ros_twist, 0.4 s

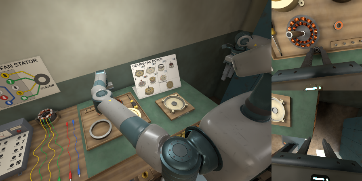R 398 -470 222, 0 0 -100, 0 -100 0, 52. L 813 309 25, 0 0 -100, 0 100 0, 31. Base. Camera -31 391 775, 72 -29 -63, -43 -90 -8

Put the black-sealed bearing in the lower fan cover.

right_twist: {linear: {x: 0.000, y: 0.000, z: 0.000}, angular: {x: 0.00, y: 0.00, z: 0.00}}
right_gripper: {position: 0.052}
left_twist: {linear: {x: -0.003, y: -0.004, z: 0.177}, angular: {x: 0.00, y: 0.00, z: 0.00}}
left_gripper: {position: 0.027}
cmd_vel: {linear: {x: 0.000, y: 0.000}, angular: {z: 0.000}}
